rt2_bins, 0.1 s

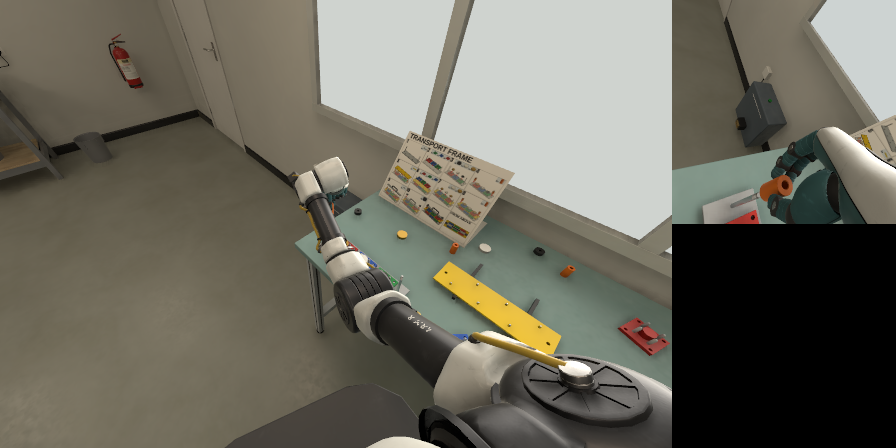R 661 -252 1006, 0 0 -100, 90 -43 0, 13, tips 15 32 124, 24 61 125, 7 60 125, -10 43 56, -22 42 51. Base. Head -22 45. Camera 68 -33 1558, 65 -26 -71, -37 -93 0

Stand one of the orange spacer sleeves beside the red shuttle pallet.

0 128 127 121 127 129 128 254 128 128 128 128 128 128 128 128 128 128 128 128 128 128 128 128 128 128 128 128
